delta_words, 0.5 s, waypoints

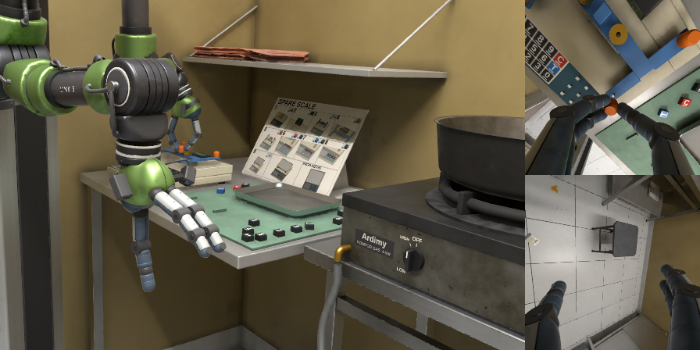R -99 275 691, 45 81 -38, 62 -59 -53, 126, tips 0 -75 146, 12 74 147, -12 74 147. L -231 292 1689, -8 100 0, 99 8 -10, 9, tips 0 14 145, 12 -11 145, -12 -13 146. Base. Camera 423, 1 21 98, 100 -5 0

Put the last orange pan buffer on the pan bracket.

R right 0t500500500i500500500m500500500 L left 1 down 12 away 4 ccw 1 close 9t500494498i500502500m500508497 B500500500
